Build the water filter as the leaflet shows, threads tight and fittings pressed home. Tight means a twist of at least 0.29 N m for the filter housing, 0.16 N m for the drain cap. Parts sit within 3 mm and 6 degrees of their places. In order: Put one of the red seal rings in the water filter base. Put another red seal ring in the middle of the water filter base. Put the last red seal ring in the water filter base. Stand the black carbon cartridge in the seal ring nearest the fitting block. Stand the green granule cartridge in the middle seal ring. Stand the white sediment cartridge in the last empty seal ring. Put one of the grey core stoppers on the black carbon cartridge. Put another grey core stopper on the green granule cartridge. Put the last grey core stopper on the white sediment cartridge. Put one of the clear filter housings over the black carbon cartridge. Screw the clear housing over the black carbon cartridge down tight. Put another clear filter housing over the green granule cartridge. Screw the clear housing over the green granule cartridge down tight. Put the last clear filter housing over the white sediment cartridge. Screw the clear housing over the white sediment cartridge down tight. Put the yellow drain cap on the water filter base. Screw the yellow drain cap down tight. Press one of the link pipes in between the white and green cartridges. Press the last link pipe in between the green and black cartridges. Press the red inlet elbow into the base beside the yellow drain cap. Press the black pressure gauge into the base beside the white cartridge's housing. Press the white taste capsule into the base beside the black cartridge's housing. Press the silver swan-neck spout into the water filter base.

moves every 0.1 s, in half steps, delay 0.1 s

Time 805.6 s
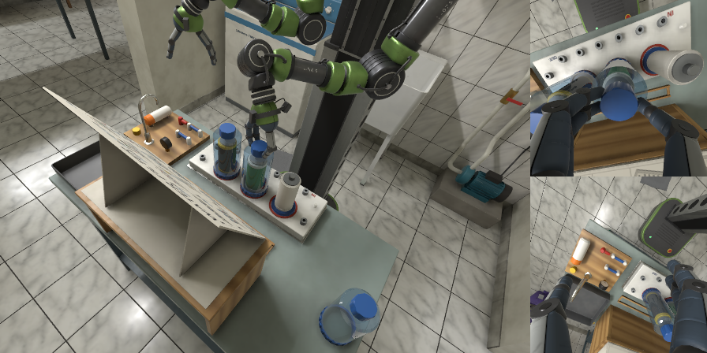C549 R452610473500600500600500501126t500425645i512574646m488574646e548582496 L513629389500600500551500414040t500530645i512473646m488473646e589580418

L502500504500530500500
L503500503500542500500
L501500501500558500500
L501500501499572501500
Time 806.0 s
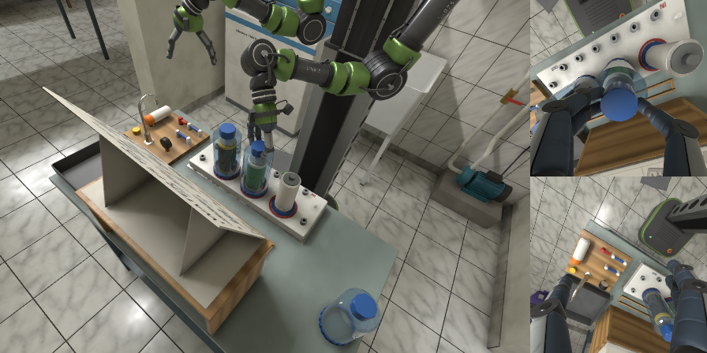C549 R452610473500600500600500501126t500425645i512574646m488574646e548582496 L513629389500600500536500407040t500531645i512473646m488473646e591581419

L503500503499580501500
L503498503499582501500
L501498501500582500500
L501498501500584500500
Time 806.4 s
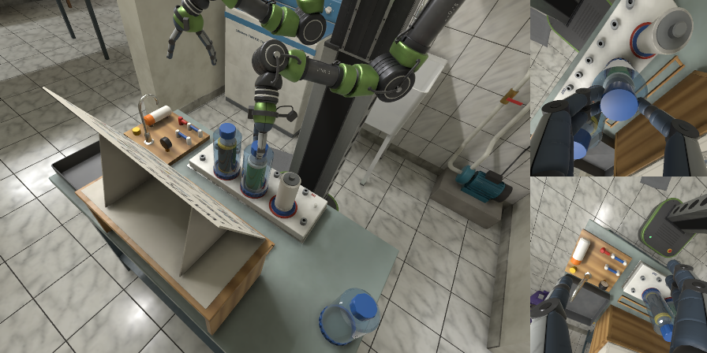C549 R452610473500600500600500501126t500425645i512574646m488574646e548582496 L513629389500600500495500400040t500531645i512474646m488473646e597582420

L501498501499584501500
L501498501499584501500
L501498501500582503500
L501498501500582503500
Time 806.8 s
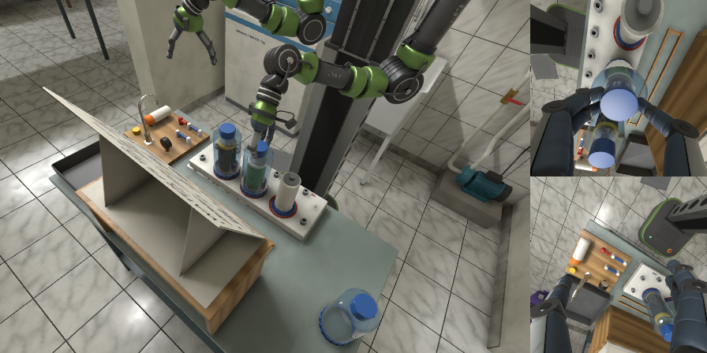C549 R452610473500600500600500501126t500425645i512574646m488574646e548582496 L513629389500600500452501412040t500531645i512473646m488473646e604583421

L501498501500582503500
L501498501499576501500
L500498503499564501500
L500498503499546501500
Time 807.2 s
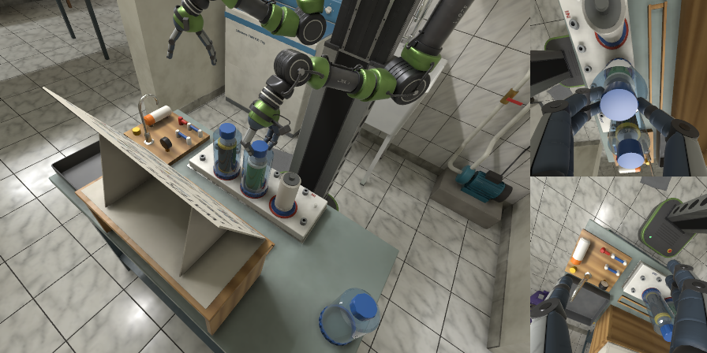C549 R452610473500600500600500501126t500425645i512574646m488574646e548582496 L513629389500600500420500440040t500530645i512473646m488473646e609584421

hold
hold
hold
L500498503501502501500
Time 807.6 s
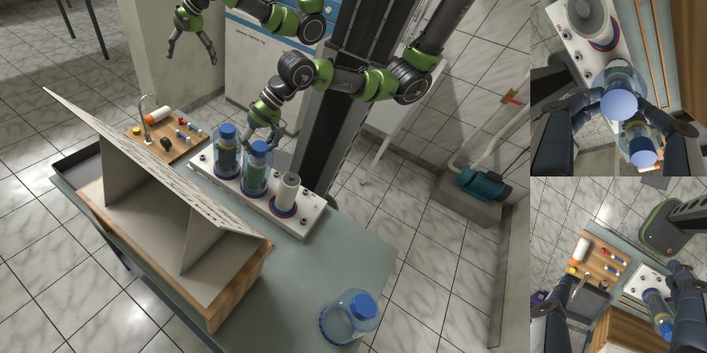C549 R452610473500600500600500501126t500425645i512574646m488574646e548582496 L513629389500600500411500453040t500530645i512473646m488473646e610584421

hold
hold
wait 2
Lt500492499i500506499m500506499
Lt500501500i500501500m500501500
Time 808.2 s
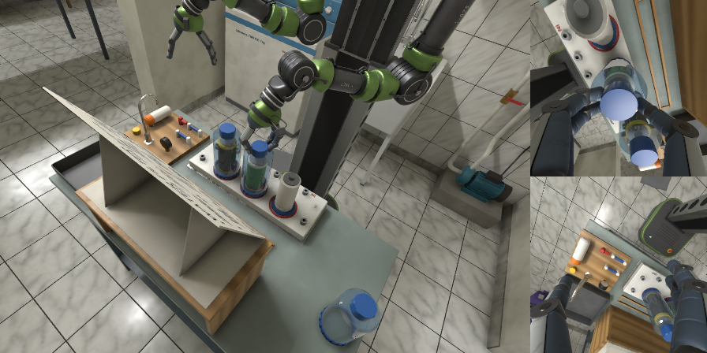C549 R452610473500600500600500501126t500425645i512574646m488574646e548582496 L513629389500600501411500454041t500531645i512472646m488473646e611584421

Lt500501500i500499500m500499500
Lt500503500i500497500m500497500
Lt500503500i500496500m500496500
L501498501t500508500i500491500m500491500
Lt500506500i500490500
Li500494500m500494500
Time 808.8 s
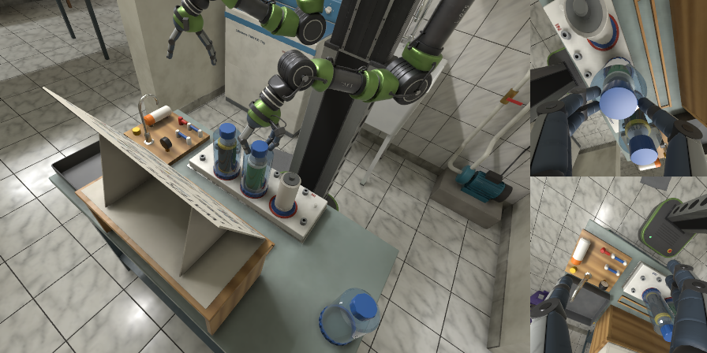C549 R452610473500600500600500501126t500425645i512574646m488574646e548582496 L512629389499600501411500454054t500537645i512466646m488466647e610584421

hold
hold
L503498500500492500500m500499500
L501498501500478500500
L501498501500456500500
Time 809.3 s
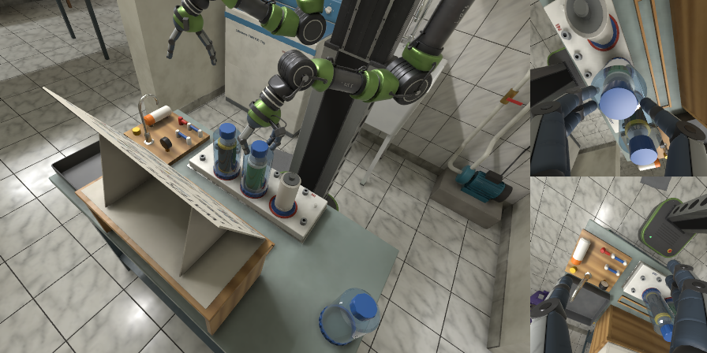C549 R452610473500600500600500501126t500425645i512574646m488574646e548582496 L513629389499600501412500453060t500539645i512462646m488462646e610584421

L501500501500434500500
L501500501499418499500
L501500501499410499500
L501498501499406499500
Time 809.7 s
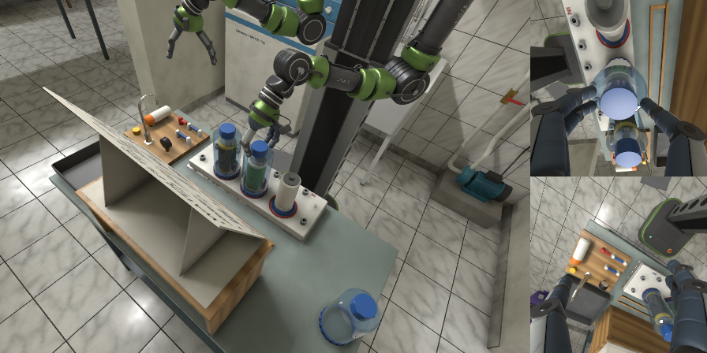C549 R452610473500600500600500501126t500425645i512574646m488574646e548582496 L513629389500600501429501430060t500539645i512462646m488462646e608584421

L500496500499404501500
L501498501499404501500
L503498500497402500500
L503498500499402499500
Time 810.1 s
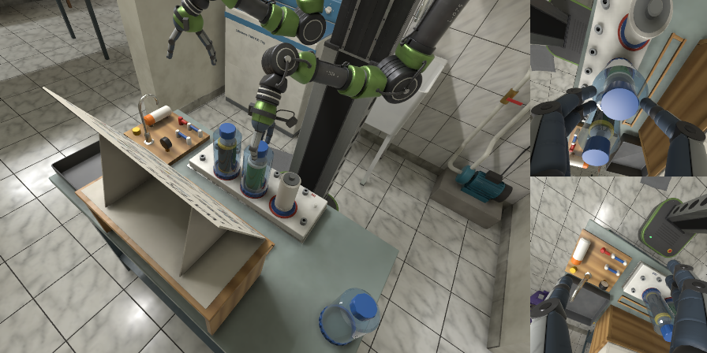C549 R452610473500600500600500501126t500425645i512574646m488574646e548582496 L513629389499600501472501404060t500539645i512462646m488462646e602583420

L501496501499404499500
L500496500500412500500
L501498501500426500500
L503498500499442499500
